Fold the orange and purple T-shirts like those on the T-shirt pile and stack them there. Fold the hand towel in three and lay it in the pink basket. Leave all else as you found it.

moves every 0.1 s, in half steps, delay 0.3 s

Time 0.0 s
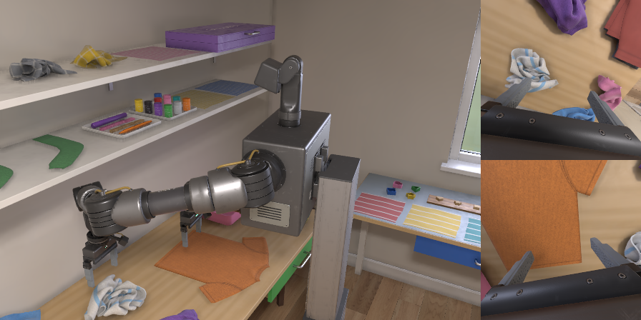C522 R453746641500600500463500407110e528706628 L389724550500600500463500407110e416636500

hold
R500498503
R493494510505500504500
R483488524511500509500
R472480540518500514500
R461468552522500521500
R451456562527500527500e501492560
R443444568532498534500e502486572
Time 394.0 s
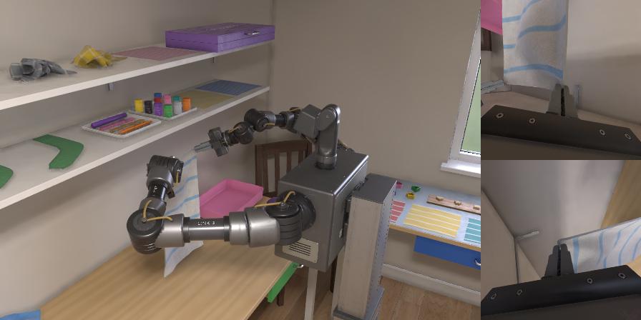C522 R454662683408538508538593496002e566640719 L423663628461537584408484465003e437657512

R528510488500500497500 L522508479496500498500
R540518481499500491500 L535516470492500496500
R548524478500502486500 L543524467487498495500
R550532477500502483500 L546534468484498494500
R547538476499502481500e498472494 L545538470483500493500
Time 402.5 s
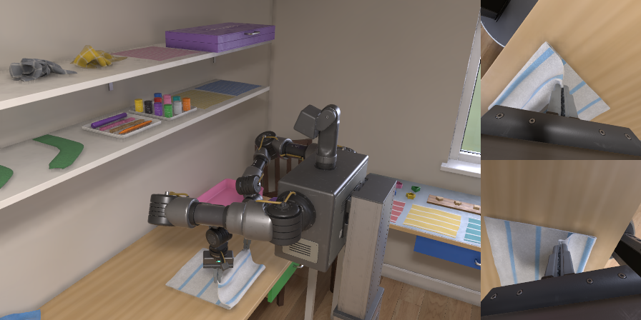C522 R512759648493600500599507491002e532660698 L484759591498600506400498494003e444660554

R556466475499500488500 L555466471489506495500
R556470475499500488500 L555470471489504495500
R552476473499500488500 L551476471489504495500
R544490479500500490500 L543486477492504496500
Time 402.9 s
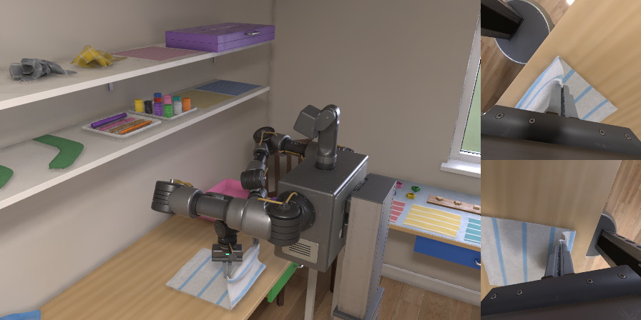C522 R523751643502600500600498491002e529654696 L494751585501600498400501501003e447653561

R531504485501500492500 L530496484493502497500
R517508493 L516502491
hold
L502502499
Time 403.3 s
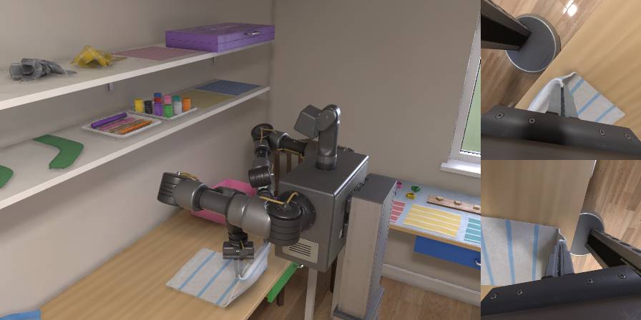C522 R532747638508600499599492491002e526653693 L504747580504600492400504503003e450652568

hold
hold
R490508507500500500500 L487508506
R479516512500500503500 L475516513504500502500
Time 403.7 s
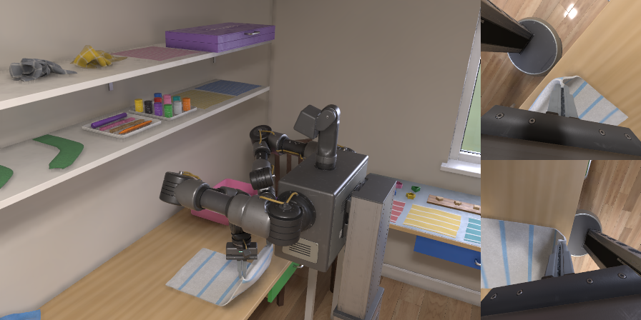C522 R534748637510600499599490491002e526654692 L505747579504600491400504503003e451652569

R464528518500500507500 L462528519507498503500
R456534521501500509500 L456534524510498503500
R452536522503500510500 L451538528511496505500
R450536523501500512500 L451540528511496505500e485524469
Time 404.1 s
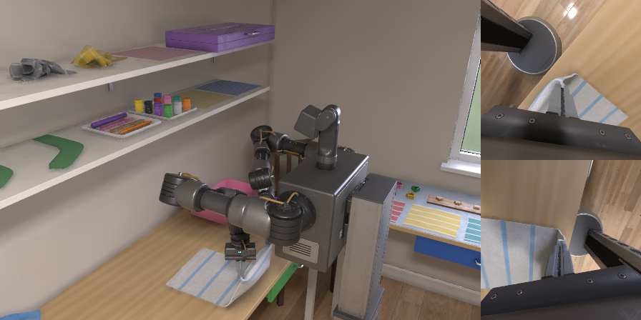C522 R531750639508600499599492491002e528656694 L502749581503600493400503503003e449654566

R453538524501500512500 L454540528511494505500
R457542526502502513500e513524511 L453540531512490506500
R457542526502500513500 L456542529512486506500
R456542524502500513500 L457546523511486505500
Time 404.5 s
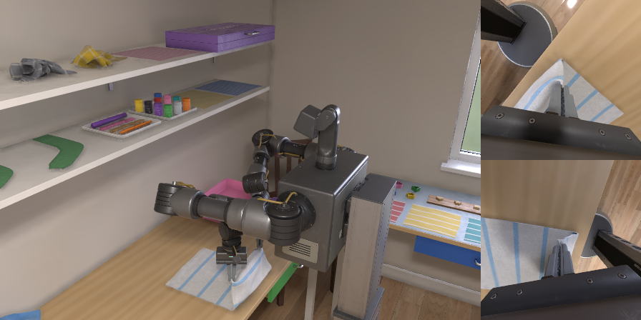C522 R521757643501600500600499491002e531661697 L493757586501600499400501500003e446660559

R457544523501500512500 L461548521512486504500
R459544522501500512500 L461546521512486504500
R464538518501500512500 L464540518511488505500
R475530513500500510500 L473530514508490504500
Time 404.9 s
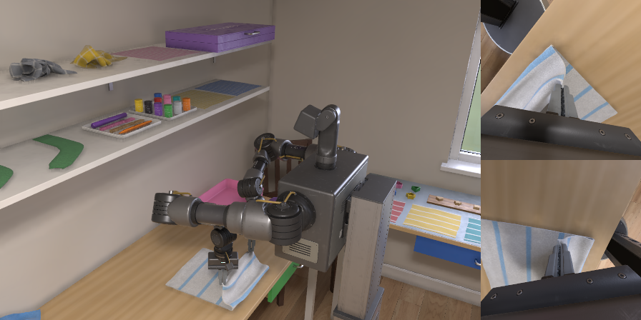C522 R513765648493600501599507491002e533667698 L484766592497600506400498491003e445667554

R486516508 L486516508
hold
hold
L500500500
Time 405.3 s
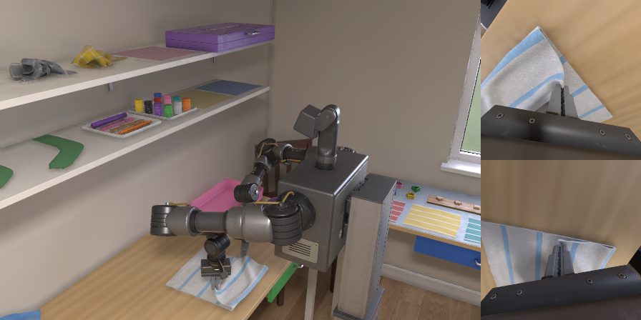C522 R506773651487599501599513491002e535672699 L478773595494599512401496483003e444673550

R500500500
R498502501 L497502500
R495506503501500502500 L493506500503498500500
R491512504501500504500 L486512500
R485520506501500504500 L481518501504500502500
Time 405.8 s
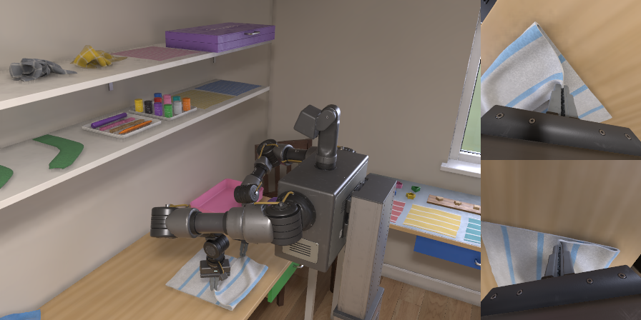C522 R506773651486599501599514491002e536672699 L478773595494599513402496483003e444673550

R483524507501500504500 L480520499504500502500
R486522505501500504500 L483518500504500502500
R491514501 L488512501
Le500500500
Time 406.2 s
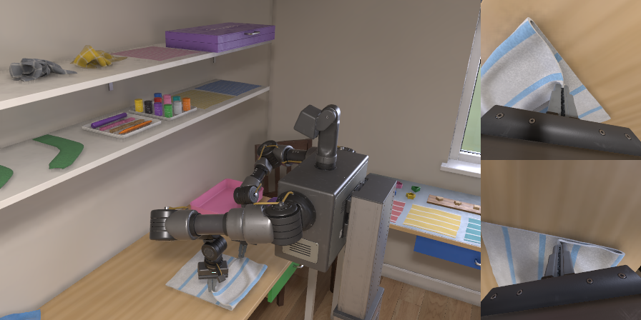C522 R503776652484599502598516491002e536675699 L475776596493599514402496483003e444675547

L497502500
hold
hold
R500498503500500500518 L499496498500500500517
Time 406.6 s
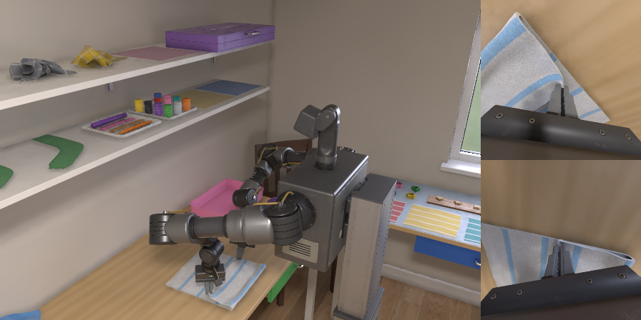C522 R502778653483598502598517491002e536676699 L473778596493598516402496483003e443676546

R500496503500500500530 L497494500500500500529
R501496502
hold
hold
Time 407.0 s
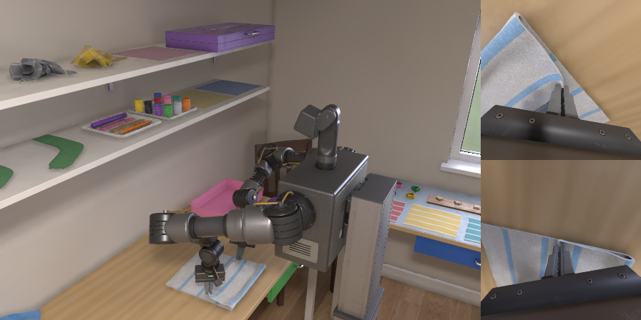C522 R502778653483599502598517491002e537676699 L472778596493598516402496483009e443675545

R500498500 L500498500
R497494502 L500494500
R496492505 L497492500
R498494504 L497494500
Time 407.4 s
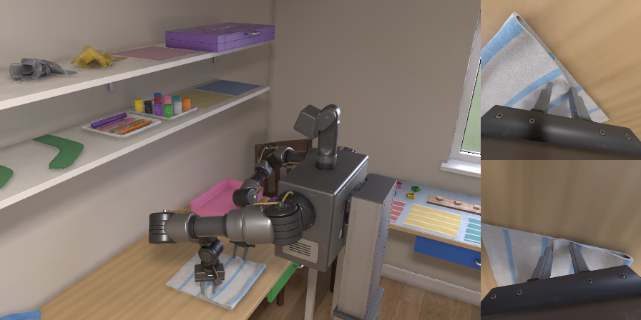C522 R502778653483598502598517491032e537676699 L472778596493598516402496483032e443675545

hold
R499498498
hold
hold
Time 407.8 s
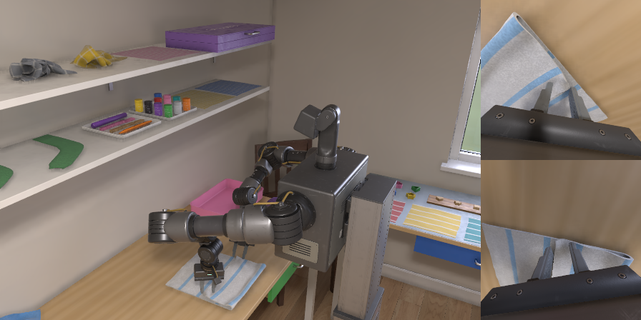C522 R502777654483598502598517491032e537675700 L472776596493598516402496483032e443674545

hold
R498488501 L498488504498504501500
R493476505500500497500 L495476506497510500500
R487466509499502496500e489466498 L486466512494514499500
R479464512498502494500 L478464513494518499500
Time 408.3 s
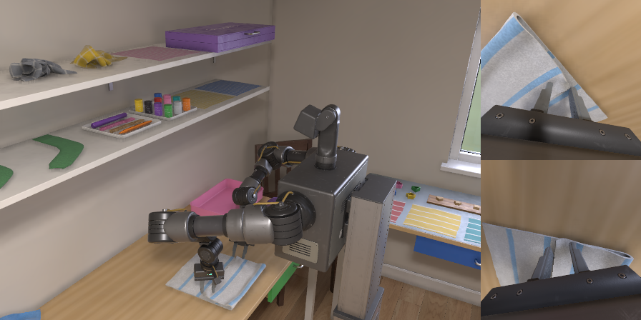C522 R501776654483598502598517491032e537675700 L472776596493599516401495484032e443674545

R470464516494508495500 L470466516497520500500
R464468518489512495500 L464470516499522498500e493466493
R460474519488516496500 L459474515500524497500e492466489
R461478518489516498500 L457476516500524497500e494470492
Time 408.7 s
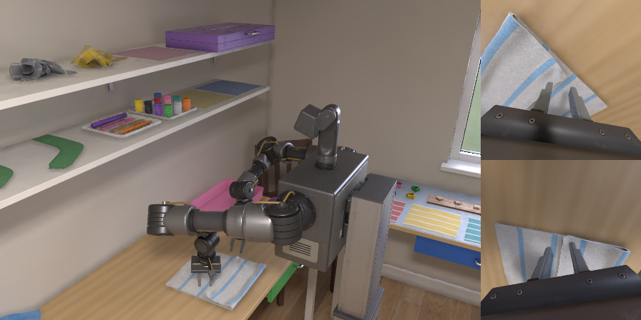C522 R497769656486599500598514489032e535668700 L468769599495599513400496496032e442667546

R466482517490514497500 L462482512500518497500
R472484512493510497500 L470486509500514497500
R485490506496506498500 L482492506
hold
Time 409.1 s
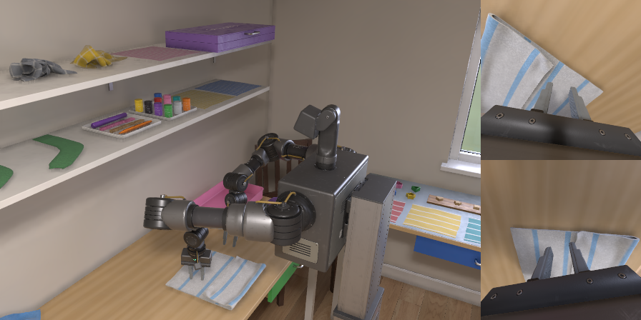C522 R490764660488599494597510477032e536665701 L459764602499599514401498511032e441661545

L500500500500500500500
hold
hold
R486504505500504500500 L486504505500506500500
R471508511499508498503 L471508511500512500503
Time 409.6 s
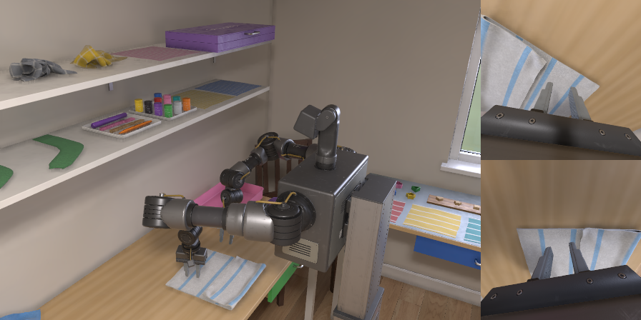C522 R488763661489599492596509474032e536664701 L457763602500599514401498515032e440660544

R453510521495512496500 L455512520499520498500
R441512527494514495500 L444512525499524498500
R436514531494516495496 L438512527500526500497
R438514527495516493495 L440512526500526500495e510500532
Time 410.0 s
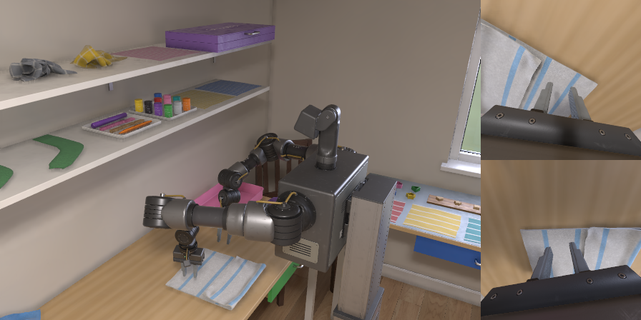C522 R482764663490599491595507470035e534666699 L452765604502599514403499523035e441661545

R441520527495516493500 L441518525502524499500
R445528527497514495500 L447524525502520499505
R456542524499510498500 L457538519500512500500
R467550519 L468548513
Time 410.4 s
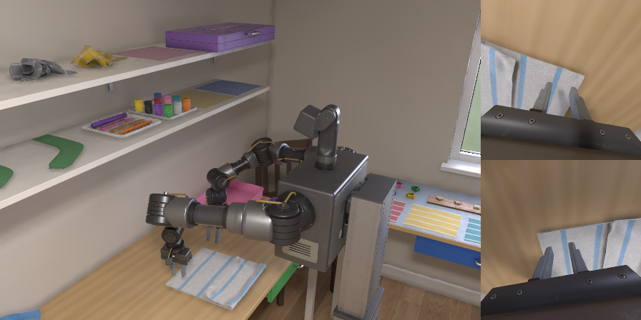C522 R470767669494599488591501459030e526669691 L440768610505599513408500540030e443662551

R483550514 L483548510
R494540509501500502503 L493540505
R501522504 L498522501501500502503
R500508500501500502495 L501508502
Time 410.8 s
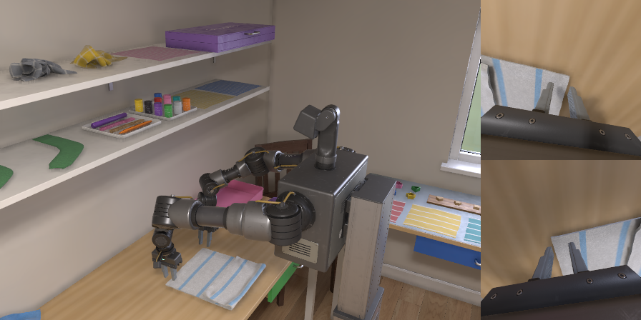C522 R462777673494599487589499455030e521677680 L433776613507599512411500545030e447670558

hold
R500500500500500500500 L502500499500500500496
hold
hold
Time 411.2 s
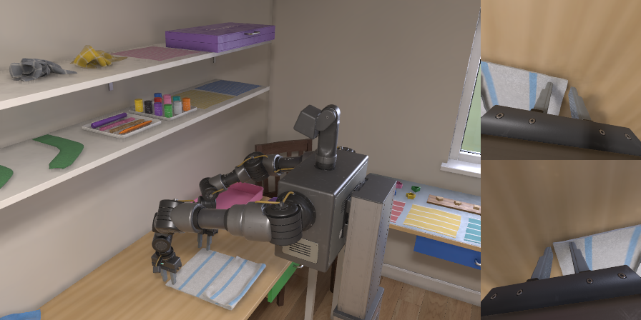C522 R462780673493599488589500455027e520679679 L432779613506599513411500545033e448672559

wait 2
R500500500 L500500500
R500504500 L501504502
R502506499 L501506502
R502506499 L501506502
R500506500 L500504500
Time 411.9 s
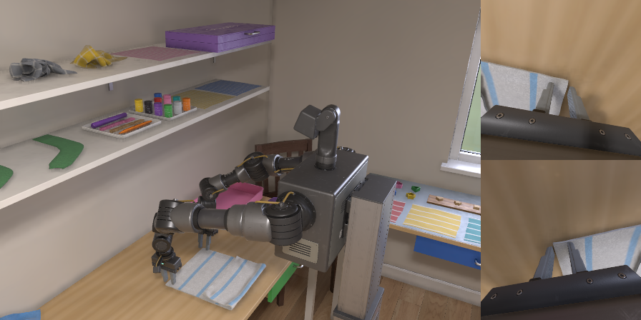C522 R462780674494599488589500455027e520679678 L432779613506599513411500545029e448672559

R499506498 L500506500
R499506498 L500506500
R499506498 L500506500
R502506499500500500494 L501506502500500500494
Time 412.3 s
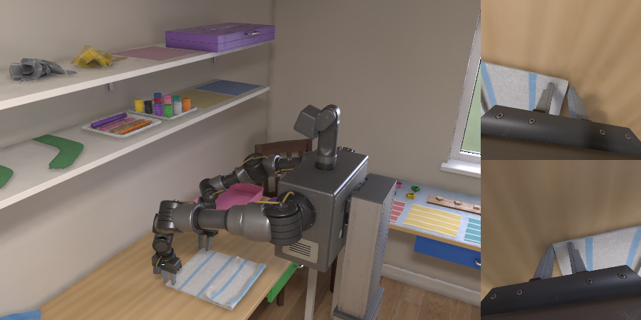C522 R462781673494599488589500455027e520680678 L432781614506599513411500545029e448674559

R503506498 L503506500
R505506497500500500490 L506506498500500500490
R505506497 L505506497
R505506497500500500494 L505506497500500500492
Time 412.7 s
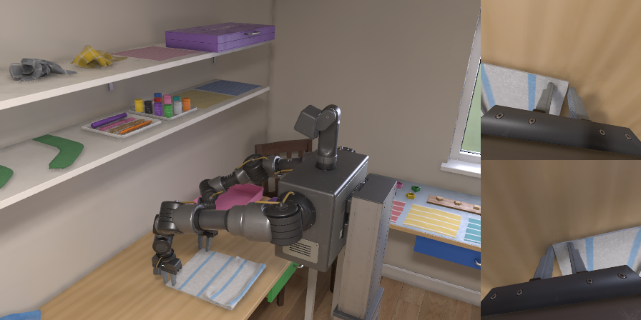C522 R462782673494599488589500455022e520681677 L433782614506599513411500545028e449674560

R506506498 L505506497
R506506498499500498496 L505506497499500498497
R506506498 L507506495
R505508497500500500495 L507508495
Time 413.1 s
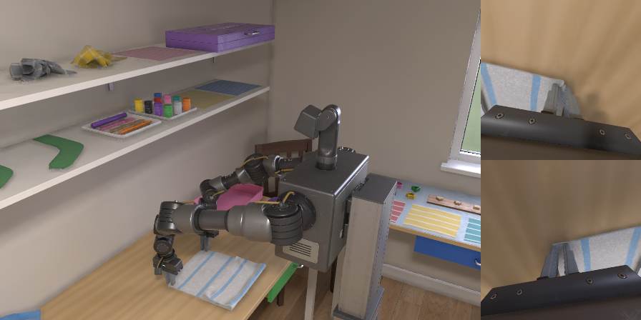C522 R463782673493599488589500455011e521680679 L434781613506599513411499545011e448674559

R507506495 L507506495
hold
hold
L503508498500500500500
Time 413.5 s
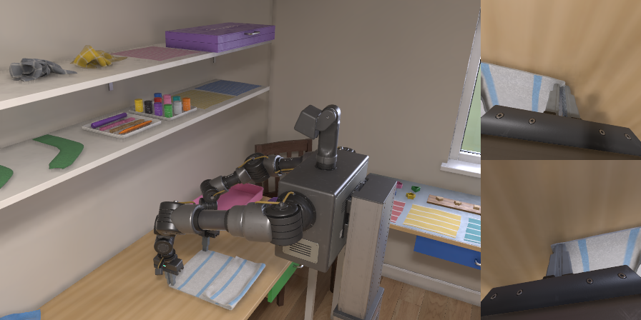C522 R464782672493599488589501455000e522680680 L434781613506599513411500545008e448674558

hold
R503508500 L503506498
hold
hold
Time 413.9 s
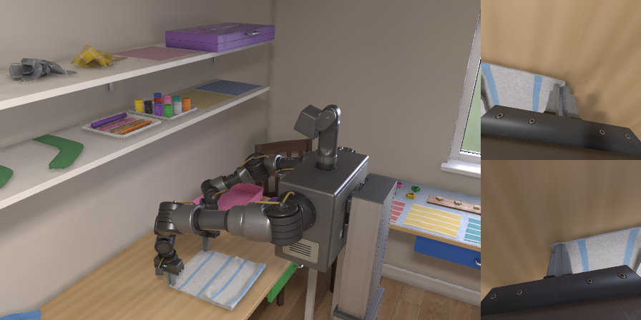C522 R464782672493599488589501455000e522680680 L435781613506599513411499545008e447674558

hold
R503502500499500498514
R501498502498500497519
R497496502497500495500
R492494503497500492532
R490498503496500491500
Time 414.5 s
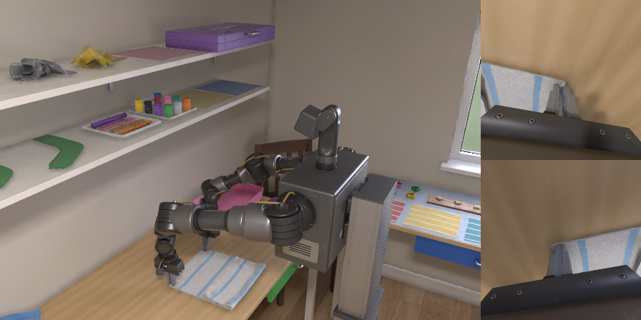C522 R464781672494599488589500455000e521680680 L435781613506599513411499545008e447674558

R488498504497500492500
R490502503
R491504501
hold
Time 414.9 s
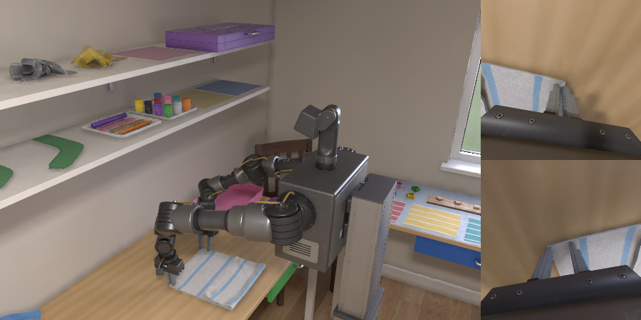C522 R463781673499599485589494455032e517682671 L435781613506599513411499545008e447674558

hold
hold
hold
hold
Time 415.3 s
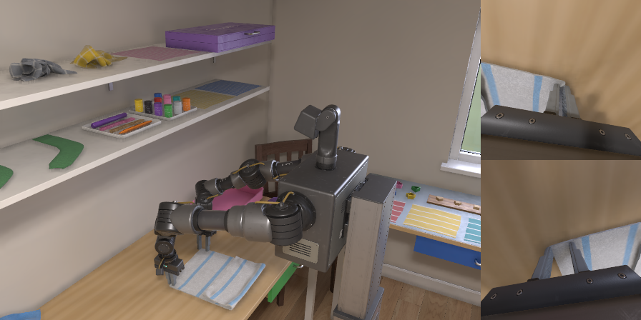C522 R462781673500599485589493455032e516683667 L435781613506599513411499545008e447674558

R501502502
hold
hold
R498502501
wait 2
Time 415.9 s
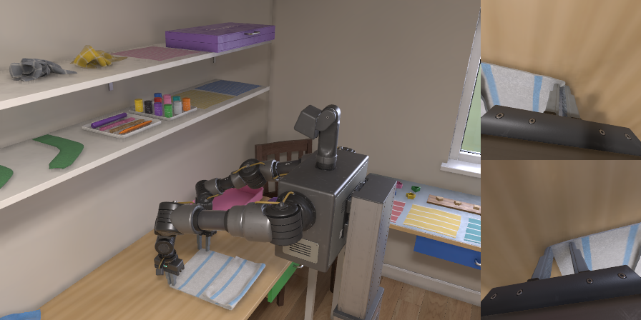C522 R462781673500599485589493455032e516683668 L435781613506599513411499545008e447674558

R500500500500500500510
hold
hold
R500502500
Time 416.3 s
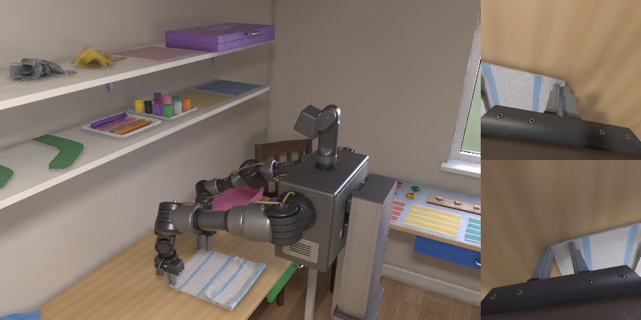C522 R462781673500599485589493455032e516683668 L435781613506599513411499545008e447674558

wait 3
R500504500
R499506498
hold
R500506500
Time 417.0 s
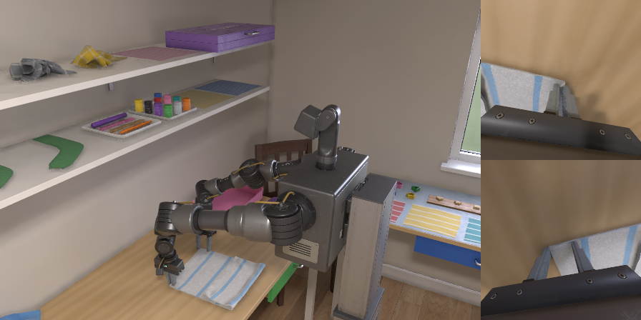C522 R462781673500599485589493455042e516683668 L435781613506599513411499545008e447674558

hold
R502508499499500498493
R503508498
R505506497499500498490
R508506497499500498492
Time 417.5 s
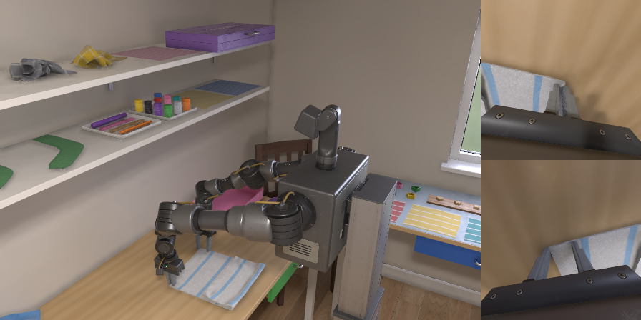C522 R462781673500599485589494455042e516683667 L435781613506599513411499545008e447674558

R508508497499500498490
R508508497
R508506497500500500490
R508506497500500500490
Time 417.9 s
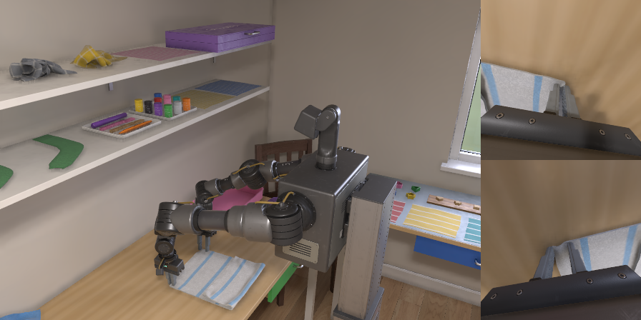C522 R462782673500599485589493455022e516683668 L435781613506599513411499545008e447674558

R508506497499500498496
R507506495499500498500
R507508495500500500495
R507506495
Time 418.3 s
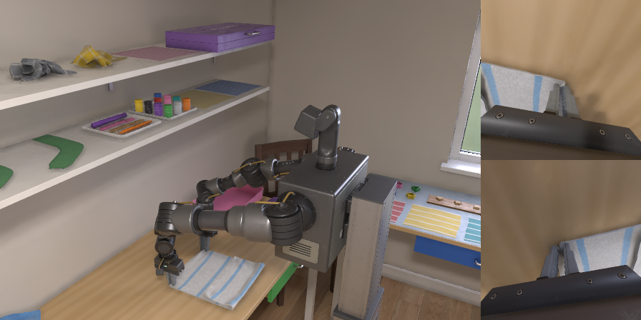C522 R463782672500599485589494455007e517682671 L435781613506599513411499545008e447674558

R506506498
hold
R503508498
R502508499499500498500
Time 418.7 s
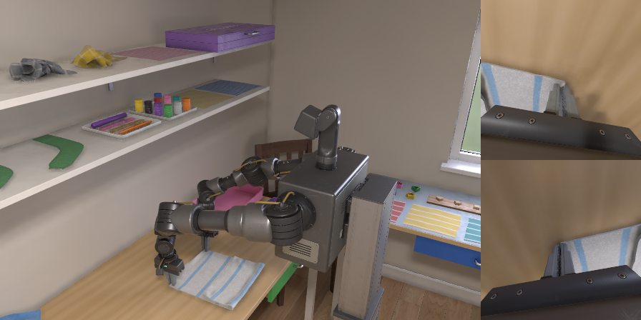C522 R464782672500599485589494455004e518682673 L435781613506599513411499545008e447674558

hold
hold
hold
R504504499501500504500 L503504498498500497500
